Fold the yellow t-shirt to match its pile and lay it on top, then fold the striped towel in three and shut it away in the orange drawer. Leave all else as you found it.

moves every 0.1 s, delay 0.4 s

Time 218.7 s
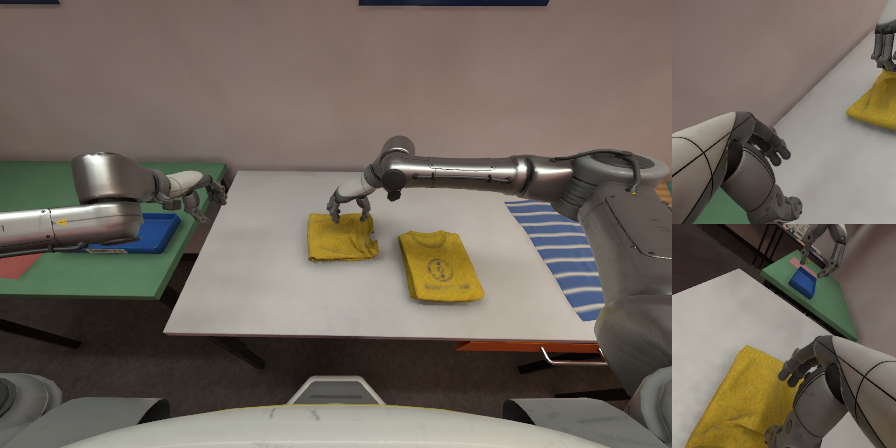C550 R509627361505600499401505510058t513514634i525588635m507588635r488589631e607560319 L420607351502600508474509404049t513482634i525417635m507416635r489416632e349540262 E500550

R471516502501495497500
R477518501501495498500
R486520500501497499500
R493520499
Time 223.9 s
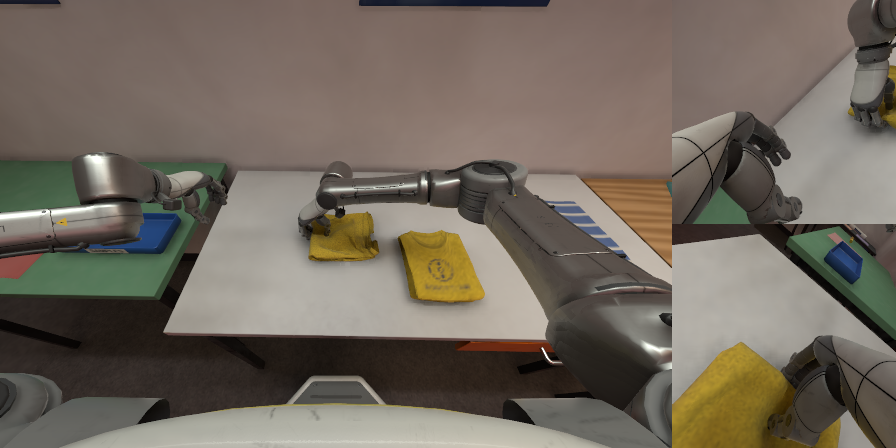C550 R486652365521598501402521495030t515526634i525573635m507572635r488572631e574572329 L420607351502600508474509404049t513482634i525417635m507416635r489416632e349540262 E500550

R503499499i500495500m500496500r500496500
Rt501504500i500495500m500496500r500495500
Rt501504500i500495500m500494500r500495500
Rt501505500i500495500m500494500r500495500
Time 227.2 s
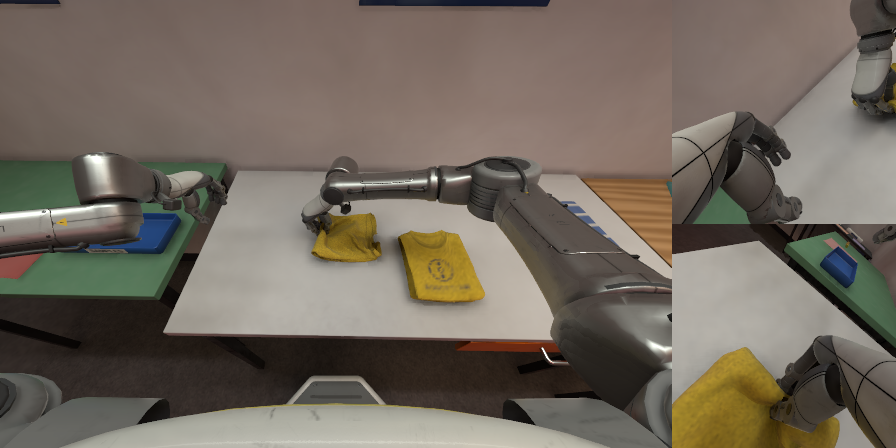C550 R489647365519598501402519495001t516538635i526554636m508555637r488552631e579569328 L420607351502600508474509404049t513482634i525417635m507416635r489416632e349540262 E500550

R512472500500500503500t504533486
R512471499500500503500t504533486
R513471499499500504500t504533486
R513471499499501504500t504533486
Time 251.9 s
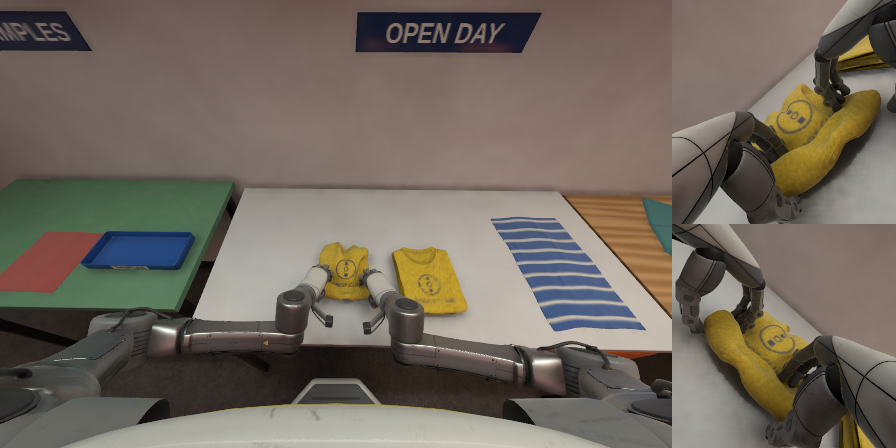C550 R526677325494598519473480594053t513517634i525586635m506587635r489585631e617622259 L490678329506598519469520407044t514477633i524418635m507415634r489417631e394622276 E500550

R499502503i500496500m500496500r500495500 L500500502t499492498i500509498m500507499r500507500
R499502503t501505500i500496500m500496500r500495500 L501501503t499493498i499509498m500506499r500506500
R499502503t501508500i500496500m500496500r500496500 Lt499492498i499509498m500505500r500505500
R499502503t502510500i500496500m500496500r500495500 L501500502t499491497i499510498m500505500r500504500
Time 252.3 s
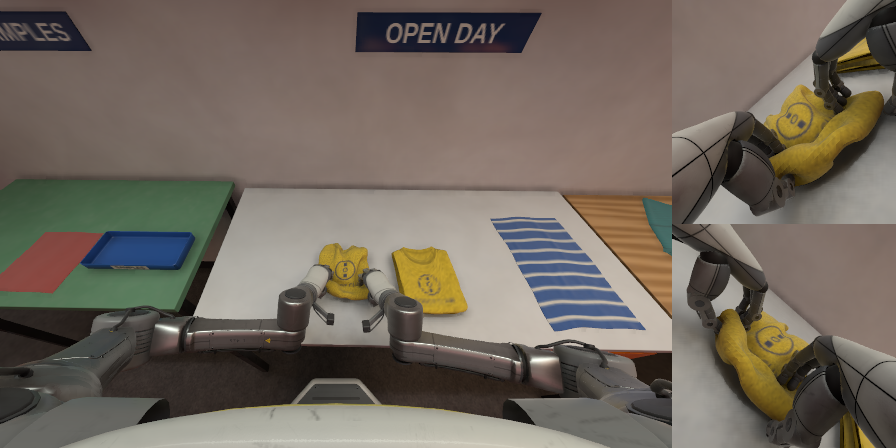C550 R525678326494598520473479594046t513519634i525581635m506582635r489581631e617622260 L491678331506598520469521407012t518456628i524431633m507425633r489423631e395622277 E500550

R499501502t501508501i500496500m500496501r500496500 L500499502t500489496i499511497m500505499r500504500
R499501502t500503500i500496500m500496500r500495500 L500500502t500487496i499512497m500506499r500504500
R499500502t500502500i500495500m500496500 L500500501t500486495i499512496
R499500502t501503500i500495500m500495500r500496500 L501500501t500486495i499513496m499506499r500502500
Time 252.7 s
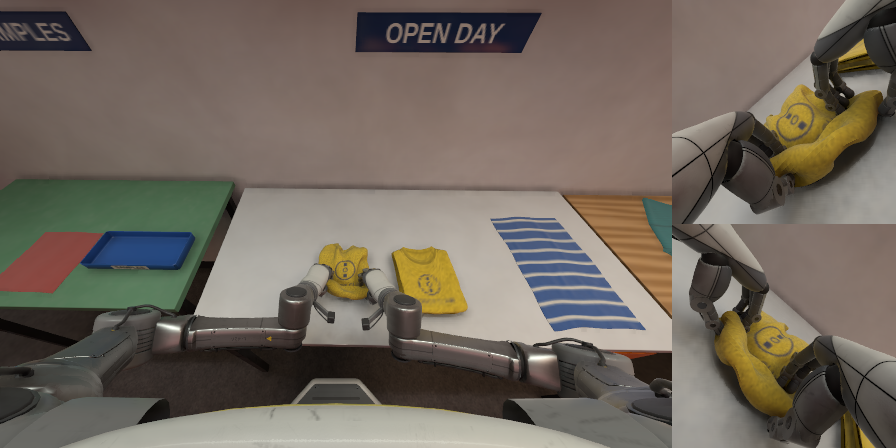C550 R525678328494598520473480594034t514525634i525576635m506577635r489574631e616622261 L491678332506598520469520407006t518455629i524433634m507432633r489431632e395622278 E500550

Ri500495500r500497500 L501500501t501485494i499514496m499507498r500503500
R500500501t501503500i500495500m500495500r500496500 L501500501t501484494
R500500501t501504500i500494500m500495500r500496500 L500500501t501484493i498514495m500507497
Rm500495500 L500500501t501483493i498515495m500507498r500502500
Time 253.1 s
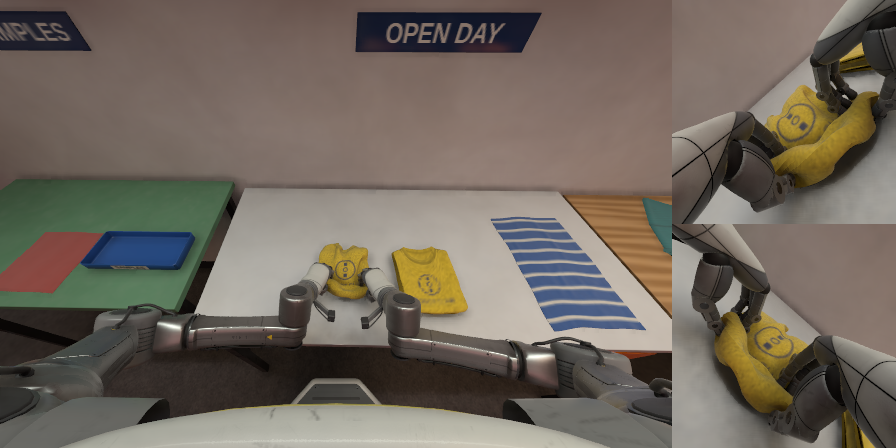C550 R525678328494598520473479594026t515530634i525572635m506572635r489569631e616622261 L491678333506598520469521407005t518455630i524434634m507433634r489435632e395622278 E500550

R499500500t501504500m500496500 Lt501483493
Rm500499500 Lt501483493
R500500499t501512496i499491497m500496498r500496500 Lt501482492m500508497
Rt502522492i498485495m500493497r500495500 Lt501481492i498515494r500501500
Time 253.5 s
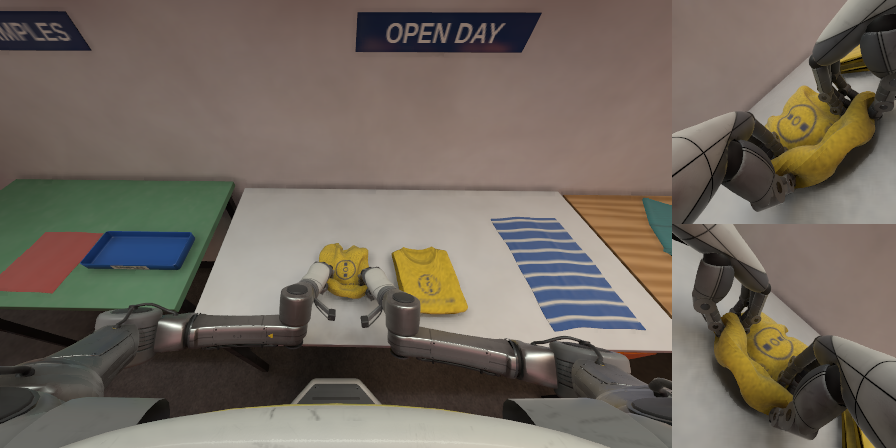C550 R525678329494598520473479594017t516533634i525567636m506567635r489565631e615622261 L492678333506598520469521407005t518455631i525435635m506434634r489438632e396622278 E500550

Rt503528489i498483493m500491496r500495500 Lt501481492
Rt502524490 Lt501481492
Rt502523490 Lt501481492i499516494
Rt502523490i497486494 Lt501481492r500501499
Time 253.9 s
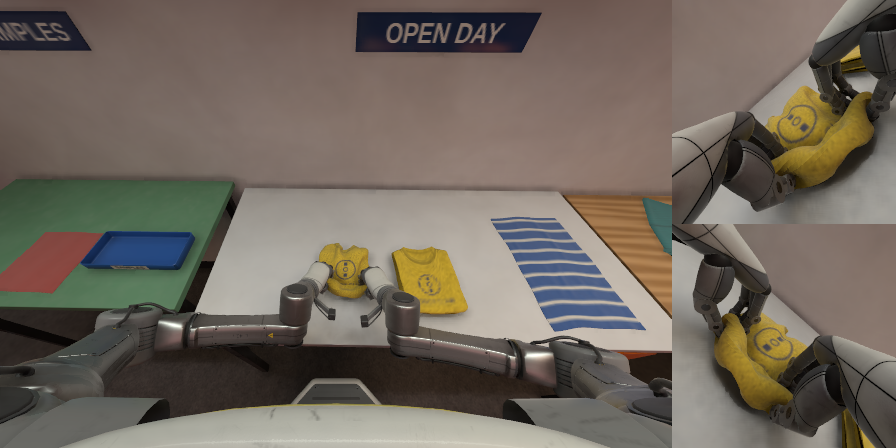C550 R525678329494598520473479594008t517538633i525562635m506564635r489561631e615622262 L492678334506598520469521407004t518456631i524435635m506435635r489439632e396622278 E500550

Rt502523490m499492497r500498500 Lt501481492
Rt502523490i497485494 Lt501481492m500508497
Rt502523490 Lt501481492
Rt502523490m500491496r500498499 Lt501481492
Rt502524490i496484494 Lt501481492r500501500
Rt502524490 Lt501481492
Rt502524490 Lt501481492
Rt502524490r500498500 Lt501481492m499509497
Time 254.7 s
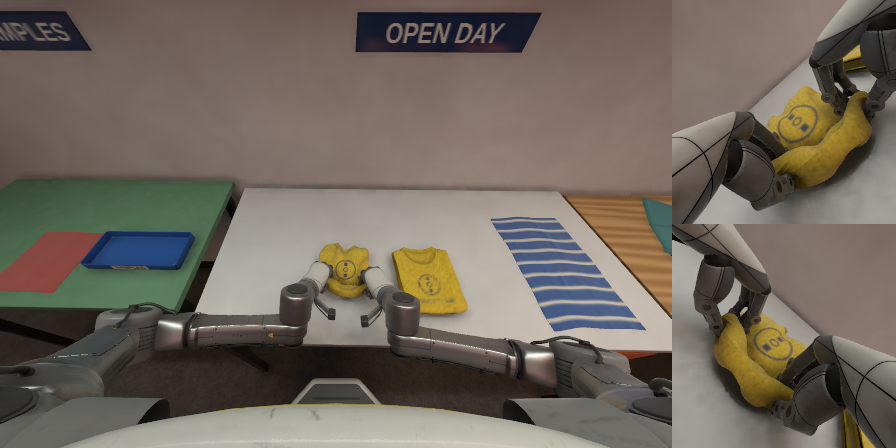C550 R525678329494598520473479594004t517541633i526560635m506563635r489558632e615622262 L492678334506598520469521407004t518455631i525435635m507435635r489440631e396622278 E500550

Rt502525490 Lt501481492
Rt502525489 Lt501481492
Rt502525489i498483493 L500500499t502480492
R501497500t502525489m499491496 L500497499500499500500t502480491
R502493500499501499500t502525489 L500493499t502480491i498517494m500509496r500501500
R503487501498502499500t503525489e503494509 L499487499499499500500t502480491
R503482502t503525489r500498499 L498482499498499500500t502480491i497517494
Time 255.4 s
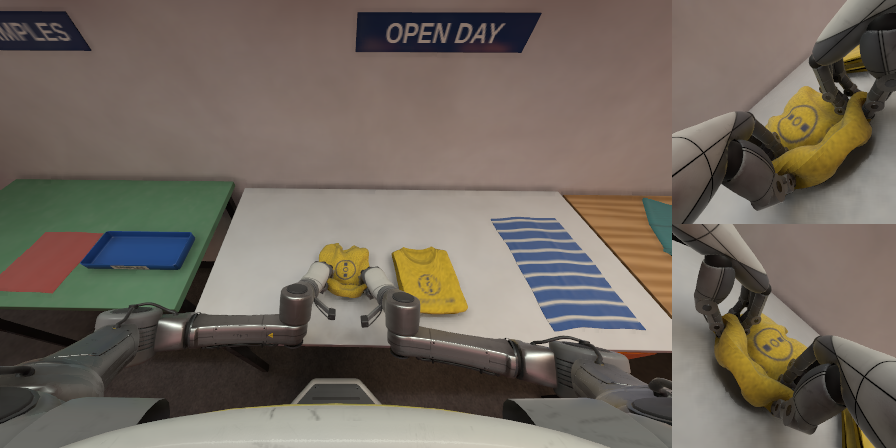C550 R525678329494598520473479594003t517541633i524560635m507562635r489556632e615622262 L492678334506598520469521407004t518456632i525435635m506435636r489440631e396622278 E500550

R503478504498501499500t503525489 L498477499498498501500t502479491r500501500e498492511
R502475505497501499500t503525489 L499475500497498501500t502479491e499491513
R501474506497501499500t503525489 L499474503497498501500t502479491i498517493m499509496e500491514
R500474508497501499500t503525489 L499475505t502479491i498518493r500501500e501491514
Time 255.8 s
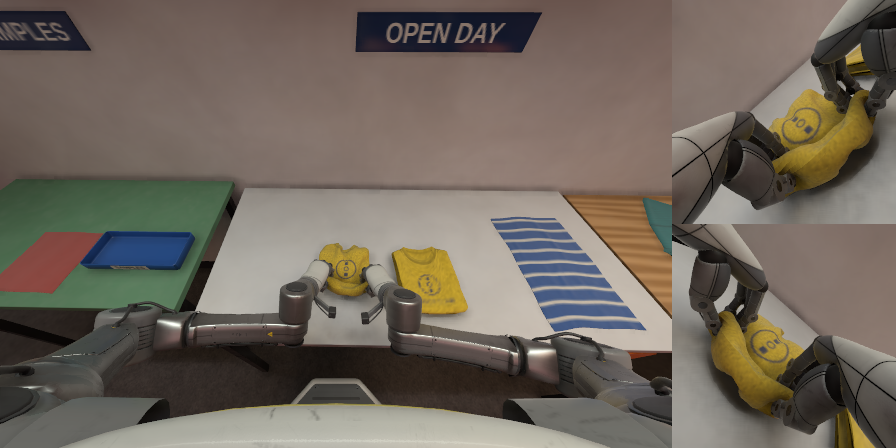C550 R526674330495598519475481595003t517541633i525560635m506562635r489556632e616621263 L491674333506598519471520406004t518455632i526435636m507435636r489441631e395622279 E500550

R500475509t503525489 L499476507498499501500t502479491
R500474510498500499500t503525489 L500475509497499501500t502479491m500510496
R500475511498500499500t503525489 L500475510t502479491
R500475512497501499500t503525489e500486522 L500475511498499501500t502479490
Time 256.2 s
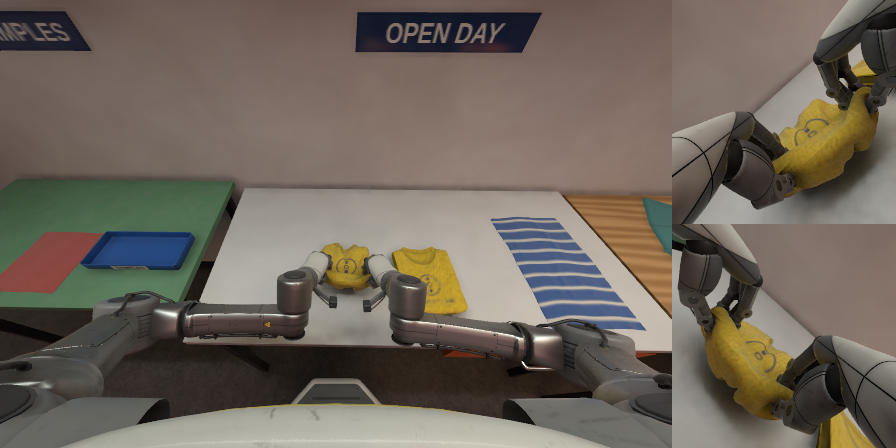C550 R527665332496599516476484596003t517541633i525560635m506562635r488556632e618618268 L491665334505599516473516405004t518455632i525435636m507436635r489441631e395618283 E500550

R500476512t503525489e499486522 L499475512498499501500t502479491
R500475512498500499500t503525489 L500475512498499501500t502478491
R500475512498500499500t503525489 L500475511498499501500t502478491e502485519
R500475511498500499500t503525489 L500475510498500500500t502478490
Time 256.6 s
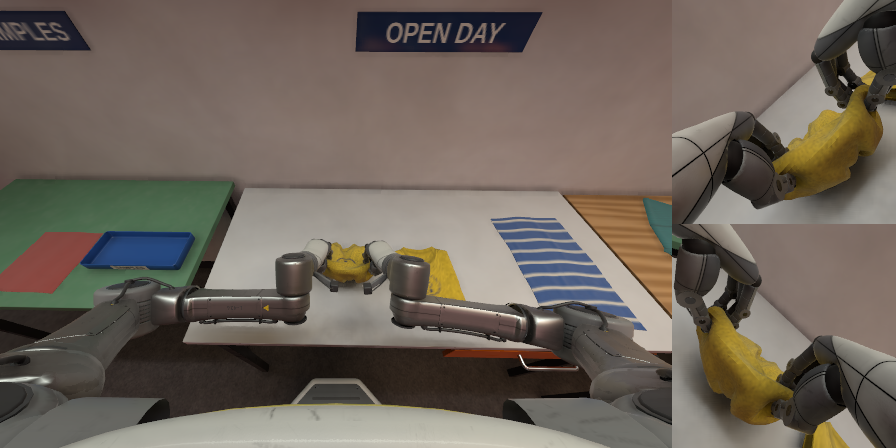C550 R527654337497599512476488596003t517541633i525560635m506562635r488556632e618614275 L491654338504599512474513404004t518456632i526435636m507436636r489442631e395614289 E500550

R500476511498500500500t503525489 L500475509498500500500t502478490r500501500
R500475510498500500500t503525489 L500476509498500501500t502478490
R500475510498500499500t503525489 L500476510498500501500t502478490
R500476511498500499500t503525489 L500475510498500501500t502478490
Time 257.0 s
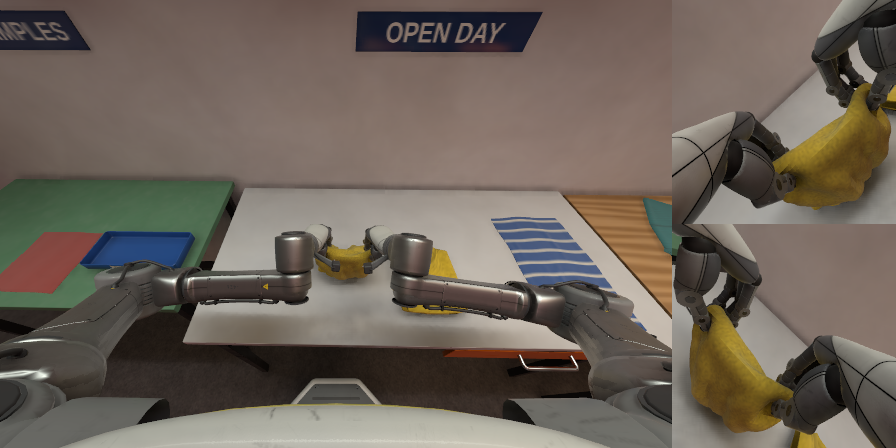C550 R527644342498600509476491597003t517541633i525560635m506562635r488556632e618608283 L491644343502600509476509403004t518456633i526435636m507436636r489442631e397609296 E500550

R500475512498501499500t503525489e498482519 L500475510498500501500t502478490
R500475511498500499500t503525489 L500475510498500500500t502478490
R500475511498500499500t503525489 L500475510498500500500t502478490e502481515
R500476511498500500500t503525489 L499476510498500501500t502478490
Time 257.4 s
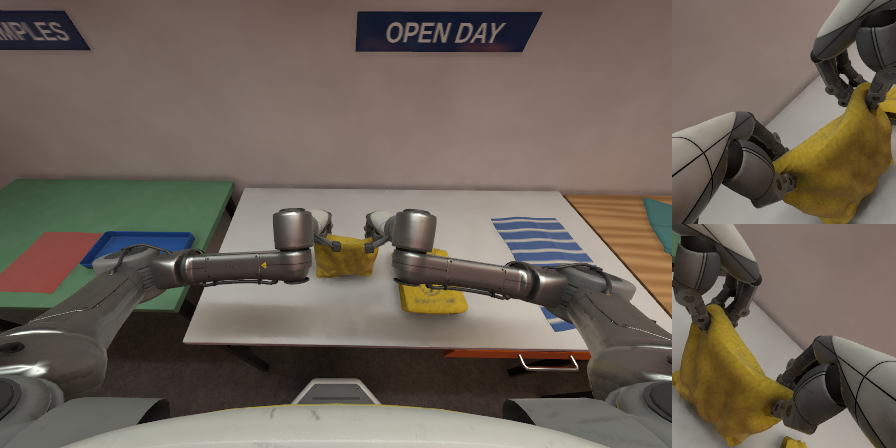C550 R527634346499600506476494597003t517541633i525560635m506562635r488556632e617602290 L491634347502600506476506403004t518456633i526435636m507436636r489443632e398603302 E500550

R501478510498500500500t503525489 L499478509t502478490
R501481508t503525489 L500481507499500500500t502478490
R500485506499500499500t503525489 L500485506499500500500t502478490
R499489504t503525489 L500490503t502478490
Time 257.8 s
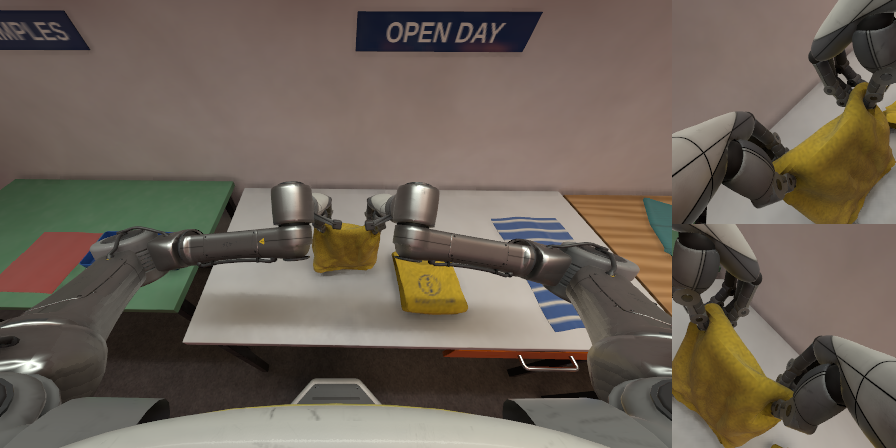C550 R527624351500600502477498597003t517541633i525560635m506562635r488556632e616595297 L491624352501600502476503403004t518456633i526435636m507436636r489443632e399597307 E500550

Rt503525489 L500494501t502478490
Rt503525489 Lt502478490
Rt503525489 Lt502478490
Rt503525489 Lt502478490
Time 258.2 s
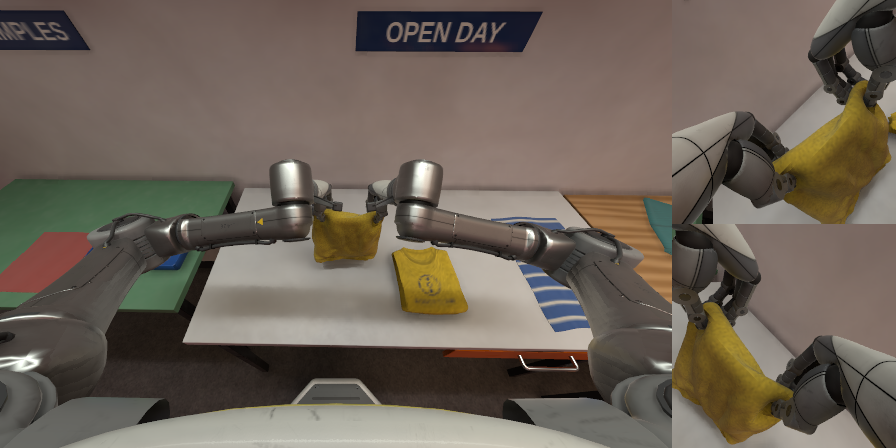C550 R528617355500600500476500597003t517541633i525560635m506562635r488556632e615590301 L491617355500600501476501403004t518456633i526435636m507436636r489443632e400591311 E500550

R500499499t503525489 L499499499t502478490
Rt503525489 Lt502478490
Rt503525489 Lt502478490
Rt503525489 L499499499t502478490
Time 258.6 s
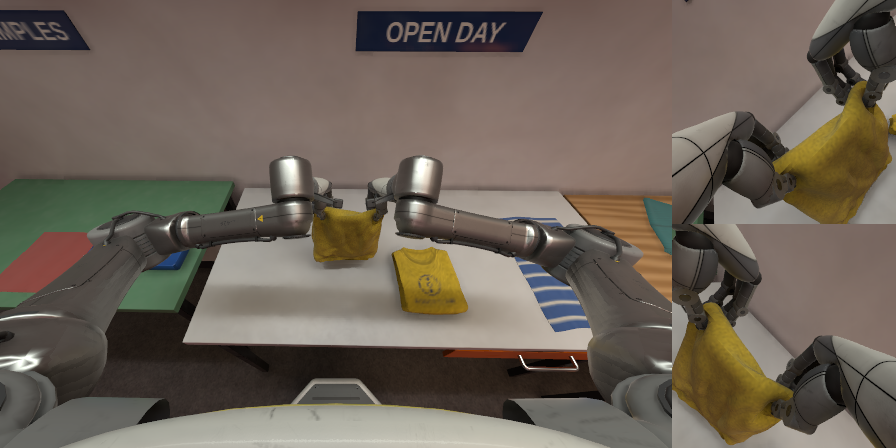C550 R528616355501600500477500597003t517541633i525560635m506562635r488556632e615589302 L491616355500600501476501403004t518456633i526435636m507436636r489443632e400590312 E500550

Rt503525489 Lt502478490
Rt503525489 Lt502478490
Rt503525489 Lt502478490
Rt503525489 Lt502478490
Rt503525489 Lt502478490
Rt503525489 Lt502478490
Rt503525489 Lt502478490
Rt503525489 Lt502478490
Rt503525489 Lt502478490
Rt503525489 Lt502478490
Rt503525489 Lt502478490
Rt503525489 Lt502478490
Rt503525489 Lt502478490
Rt503525489 Lt502478490
Rt503525489 Lt502478490
Rt503525489 Lt502478490
Rt503525489 Lt502478490
Rt503525489 Lt502478490
Rt503525489 Lt502478490
Rt503525489 Lt502478490
Rt503525489 Lt502478490
Rt503525489 Lt502478490 B500494500
Rt503525489 Lt502478490 B500484500
Rt503525489 Lt502478490 B500471500
Rt503525489 Lt502478490 B500460500
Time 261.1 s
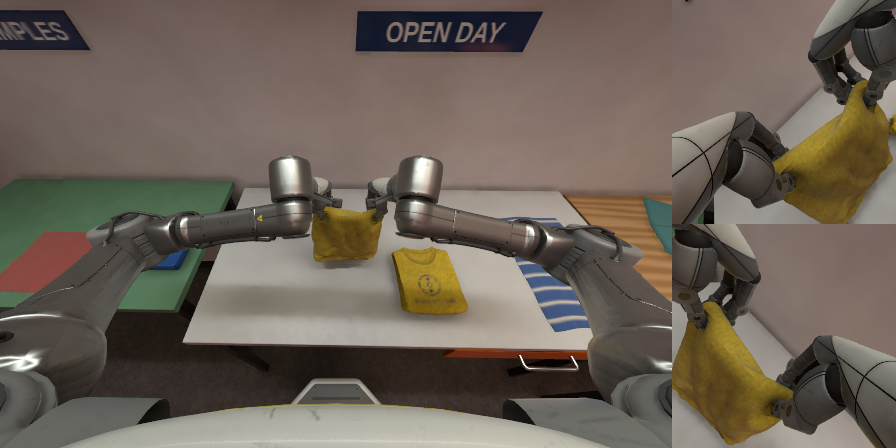C550 R528616355501600500477500597003t517541633i525560635m506562635r488556632e615589302 L490616355500600501476501403004t518456633i526435636m507436636r489443632e400590312 E500550

Rt503525489 Lt502478490 B500450500
Rt503525489 Lt502478490 B500443500
Rt503525489 L500499498t502478490 B500437500
Rt503525489 Lt502478490 B500435501
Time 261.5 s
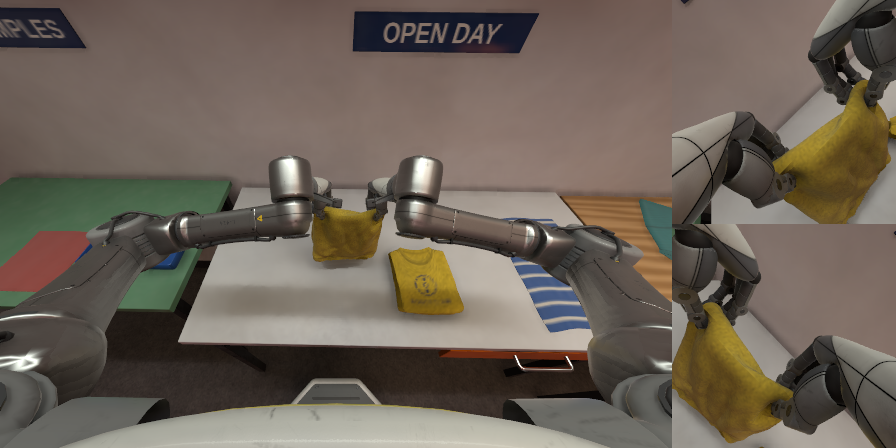C550 R528616355501600500477500597003t517541633i525560635m506562635r488556632e618589302 L491616355501600501476501403004t518456633i526435636m507436636r489443632e403590312 E500550

Rt503525489 Lt502478490 B500435501
Rt503525489 Lt502478490 B500437500
Rt503525489 Lt502478490 B500442499
Rt503525489 Lt502478490 B500449500
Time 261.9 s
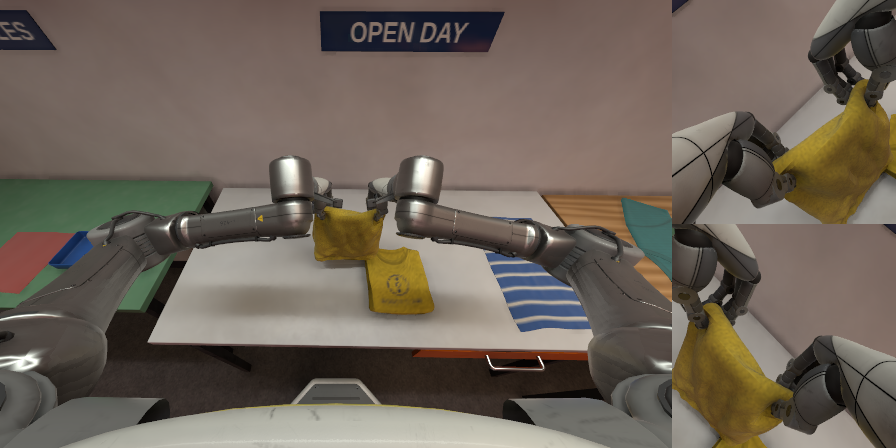C550 R528616355501600500477500597003t517541633i525560635m506562635r488556632e615589302 L491616355500600501476501403004t518456633i526435636m507436636r489443632e400590312 E500550

Rt503525489 Lt502478490 B500460500
Rt503525489 Lt502478490 B500471500
Rt503525489 L495499499t502478490 B500483500
Rt503525489 Lt502478490
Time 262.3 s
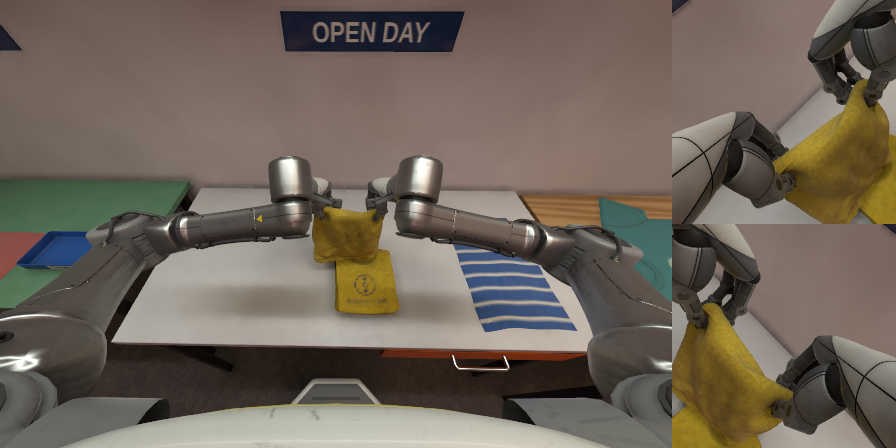C550 R527616355500600500477500597003t517541633i525560635m506562635r488556632e614589302 L490616355500600501476501403004t518456633i526435636m507436636r489443632e399590312 E500550

Rt503525489 Lt502478490
Rt503525489 Lt502478490
Rt503525489 Lt502478490
Rt503525489 Lt502478490
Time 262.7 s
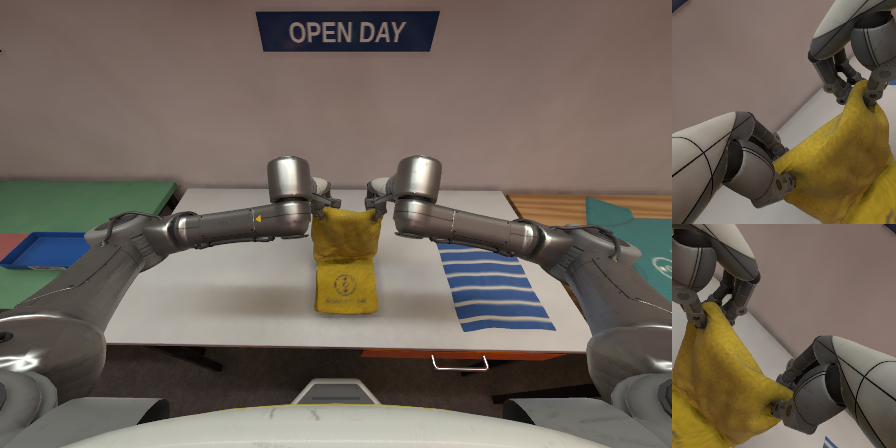C550 R526617355500600500476500597003t517541633i525560635m506562635r488556632e613589303 L489616355500600501476501403004t518456633i526435636m507436636r489443632e398590312 E500550

Rt503525489 Lt502478490
Rt503525489 Lt502478490
Rt503525489 Lt502478490
Rt503525489 Lt502478490
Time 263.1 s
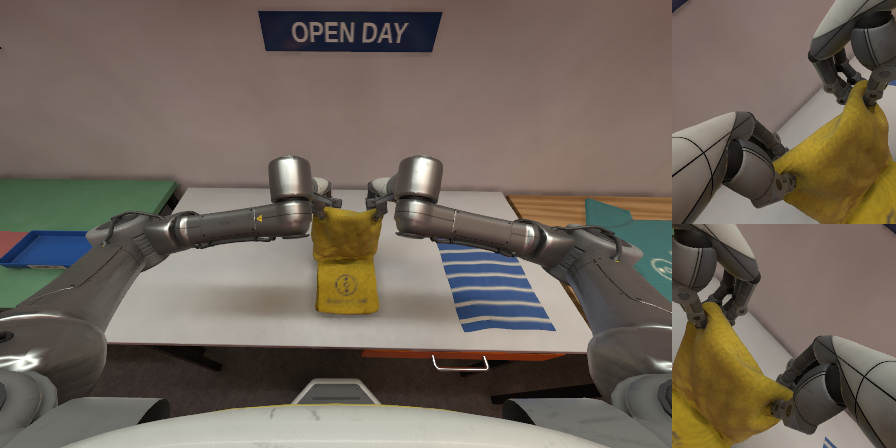C550 R528616355501600500477500597003t517541633i525560635m506562635r488556632e616589302 L491616355501600501476501403004t518456633i526435636m507436636r489443632e401590312 E500550

Rt503525489 Lt502478490
Rt503525489 Lt502478490
Rt503525489 Lt502478490
Rt503525489 Lt502478490
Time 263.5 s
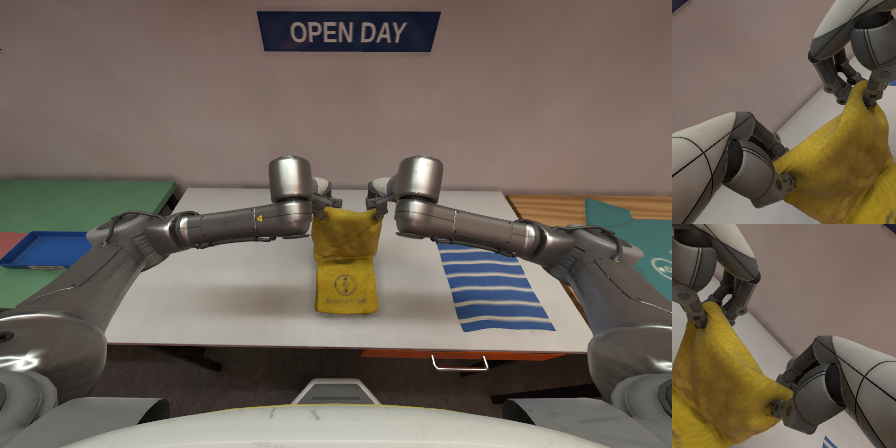C550 R528616355501600500477500597003t517541633i525559635m506562635r488556632e615589302 L490616355500600501476501403004t518456633i526435636m507436636r489443632e400590312 E500550

Rt503525489 Lt502478490
Rt503525489 Lt502478490
R500499500t503525489 L500499500t502478490
R500499504t503525489 L500499504t502478490
R500499509t503525489 L500499509t502478490
R500500513t503525489 L500500514t502478490
R501500516t503525489 L500500518t502478490
R501500518t503525489 L501501520t502478490
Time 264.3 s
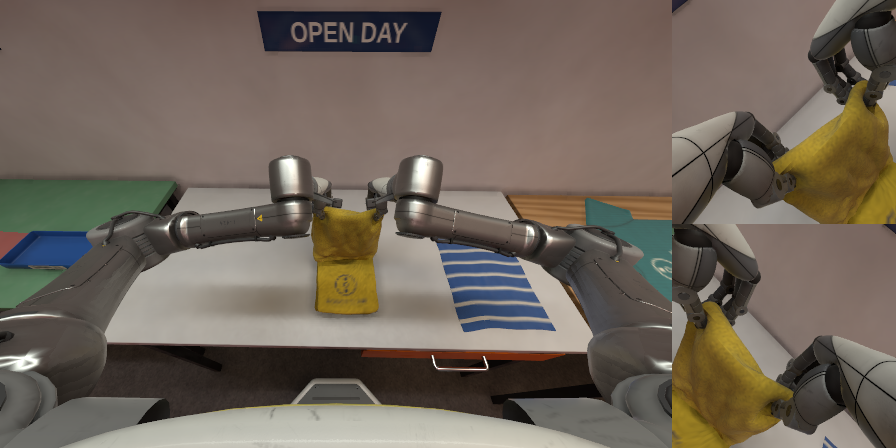C550 R528616356501600500477500597003t517541633i525559635m506562635r488556632e615589302 L491616356500600501476501403004t518456633i526435636m507436636r489443632e400590312 E500550

R501501519t503525489 L501501520t502478490
R501502518t503525489 L501502519t502478490
R501503516t503525489 L500503517t502478490
R500503515t503525489 L500504515500500500500t502478490
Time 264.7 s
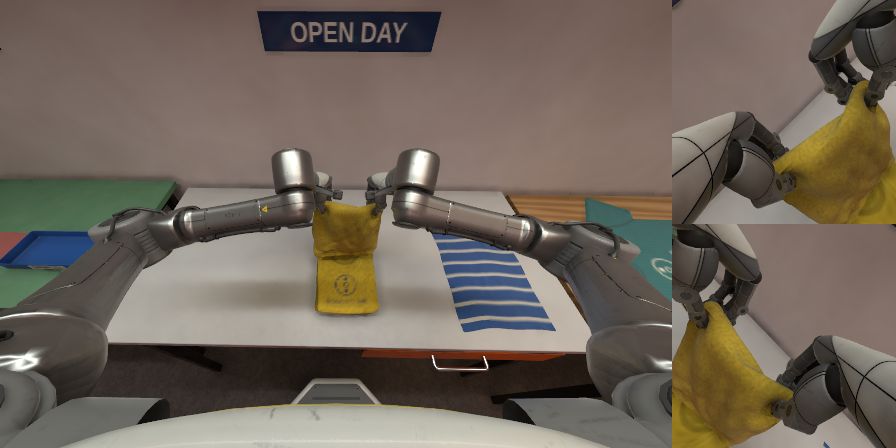C550 R528617362501600500476500597003t517541633i525559635m506562635r488556632e614588304 L491617362500600500476500403004t518456633i526435636m507436636r489443632e401589313 E500550

R500506513t503525489 L499506514t502478490
R500510512500500501500t503525489 L499510513t502478490
R500513511t503525489 L499513511t502478490
R500515508t503525489 L500515508t502478490
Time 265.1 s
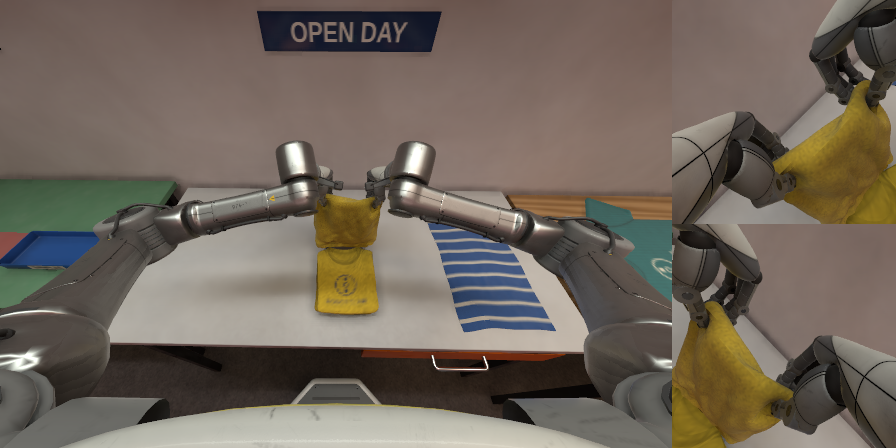C550 R528618369501600500477500597003t517541633i525559635m506562635r488556632e612587305 L491618370500600500476500403004t518456633i526435636m507436636r489443632e403588315 E500550

R500513502501500500500t503525489 L500513502t502478490
R500508493502500500500t503525489 L500508492502500499500t502478490e497504496
R499504484t503525489 L499503483t502478490e494505494
R499502476502500501500t503525489 L499502477502501500500t502478490e493507493
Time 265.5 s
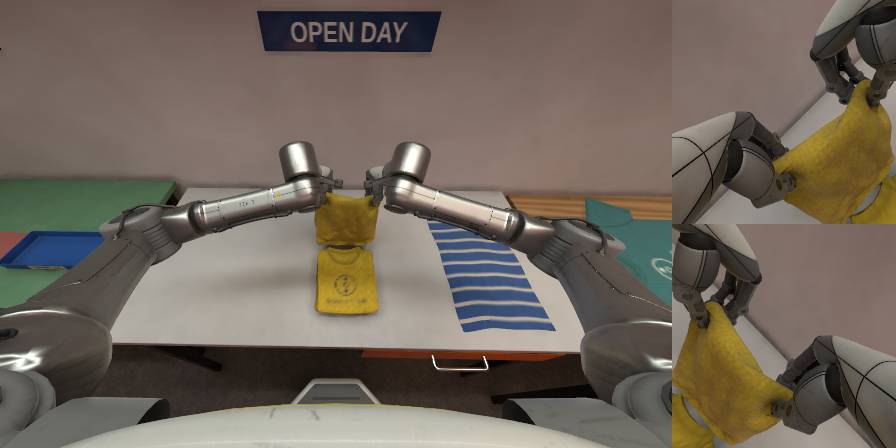C550 R528623375500600499476501597003t517541633i525559635m506562635r488556632e610589306 L491623376500600500476500403004t518456633i526435636m507436636r489443632e405589315 E500550

R500502473502500501500t503525489 L499502474502500500500t502478490e494509492
R500502475502500500500t503525489 L500502474502500500500t502478490
R500503477502500500500t503525489e506505491 L500503476502500499500t502478490
R500505478502500500500t503525489 L499506478t502478490
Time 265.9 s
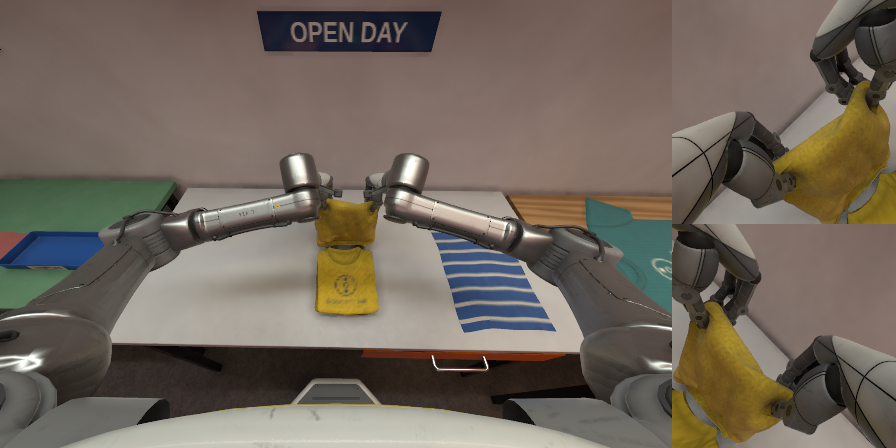C550 R528627372500600501476499597003t517541633i525559635m506562635r488556632e611592303 L491627373501600502476502403004t518456633i526435636m507436636r489443632e404592313 E500550

R500507478502500501500t503525489 L499507479502500499500t502478490
R499507479502500501500t503525489 L500507479t502478490
R499508479502500500500t503525489 L500508479502500500500t502478490
R499509480502500500500t503525489 L500509480502501500500t502478490
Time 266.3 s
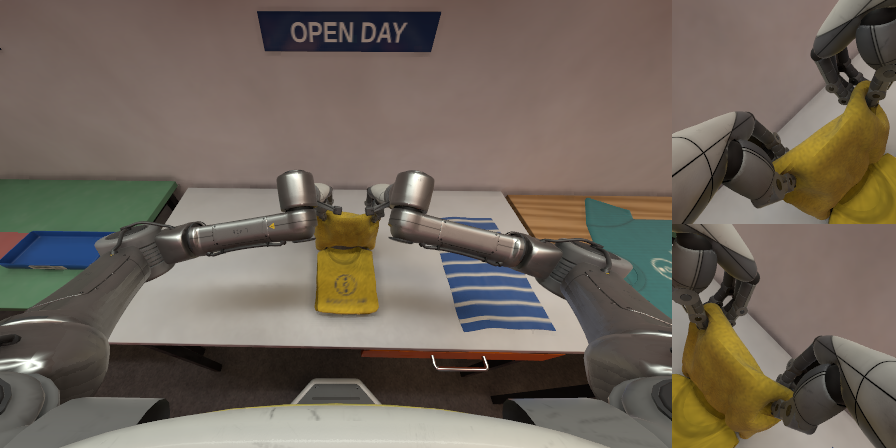C550 R528628362499600505477495597003t517541633i525560635m506562635r488556632e614595299 L491628363501600505476505403004t518456633i526435636m507436636r489443632e401596309 E500550

R500510481t503525489 L500510481502501500500t502478490
R500511482501500500500t503525489 L499511482502500499500t502478490
R500512483501500500500t503525489 L499512483t502478490e497508490
R499513483502500501500t503525489 L500513483501500500500t502478490
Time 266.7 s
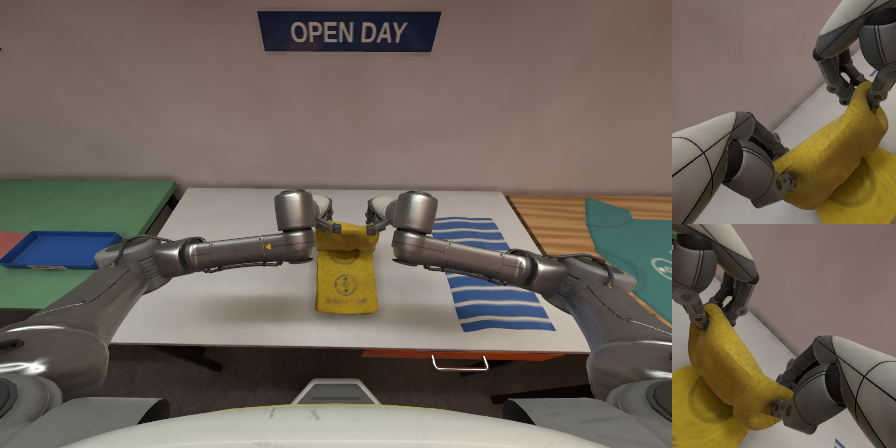C550 R528631354498600508477492597003t517541633i525560635m506562635r488556632e616599293 L491631355502600508476508403004t518455632i526435636m507436636r489443632e399601305 E500550

R499514483t503525489 L500513484501500500500t502478490
R499515483501499500500t503525489 L500515484502500500500t502478490
R500515484501499500500t503525489e503508487 L499515484t502478490
R500514484502500500500t503525489e503508486 L499515484502500499500t502478490
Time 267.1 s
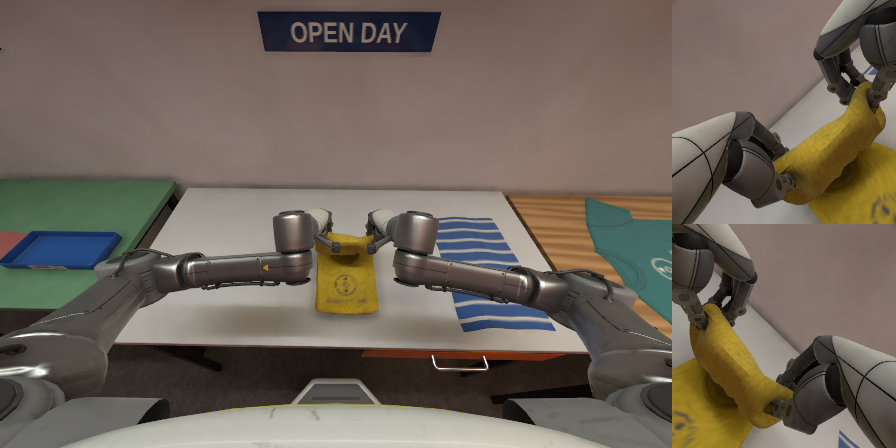C550 R528637347498599510477490597003t517541633i525560635m506562635r488556632e618604288 L491637348503599510476511404004t518455632i526435636m507436636r489443632e398605300 E500550

R500514484502500501500t503525489e501508486 L499514484t502478490
R499514484502500501500t503525489e501509485 L499514484502500500500t502478490
R500515484t503525489 L500514484t502478490
R500514484502500500500t503525489 L500514484502501499500t502478490
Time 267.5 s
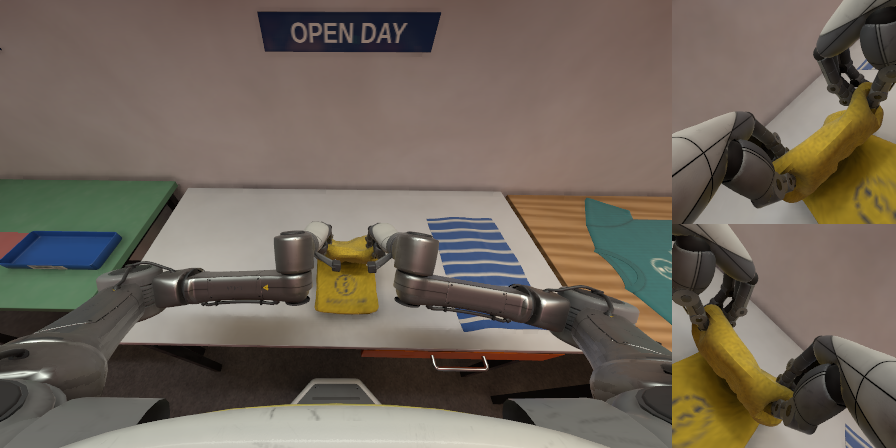C550 R528643341497599512476487596003t517541633i525560635m506562635r488556632e618609281 L491643342503599513476513404004t518455632i526435636m507436636r489443632e397610295 E500550

R500514484t503525489 L499514484t502478490
R499514484502500501500t503525489 L499514484502500499500t502478490
R499514485t503525489 L499514485t502478490e499507489
R500515484502500500500t503525489 L500515484502500500500t502478490e498507489
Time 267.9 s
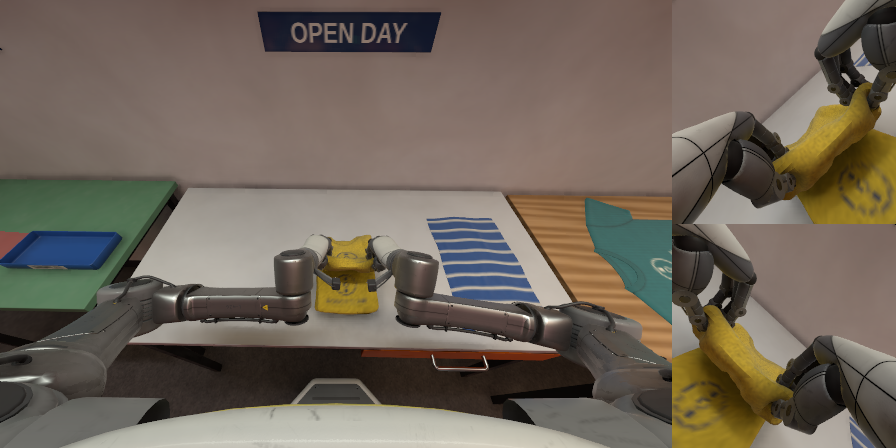C550 R528649335496599515477485596003t517541633i525560635m506562635r488556632e619612275 L491649336503599515476515404004t518455632i526435636m507436636r489443632e397615290 E500550

R500515484502500500500t503525489 L500515484502500500500t502478490e498507488
R500514484502500501500t503525489 L500514484502500499500t502478490
R500514483502500501500t503525489 L499514484502500499500t502478490
R500514484502500501500t503525489 L499514484502500499500t502478490
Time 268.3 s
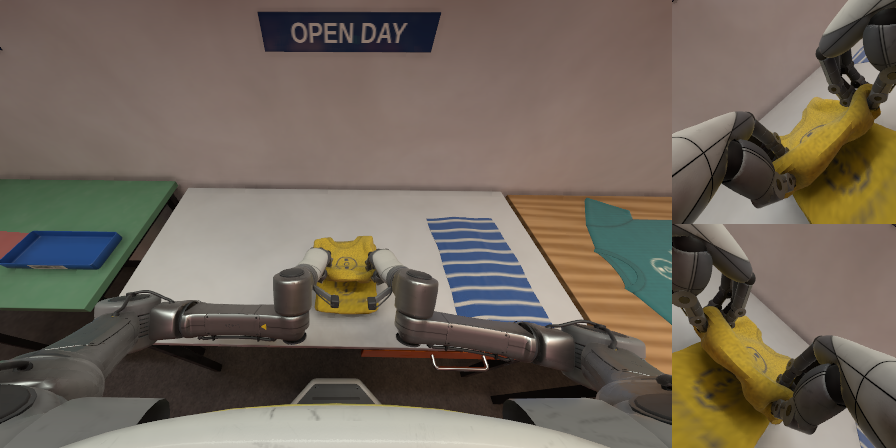C550 R528654330495598517477482596003t517541633i525560635m506562635r488556632e620616267 L491654331505598517476518405004t518455632i526435636m507436636r489443632e395618283 E500550

R500513485502500501500t503525489e501504486 L500513485502500499500t502478490
R500512486502500500500t503525489e501503488 L500512486502500499500t502478490
R500510488502500500500t503525489e500503489 L499510488502501500500t502478490
R499508491t503525489 L499507491t502478490
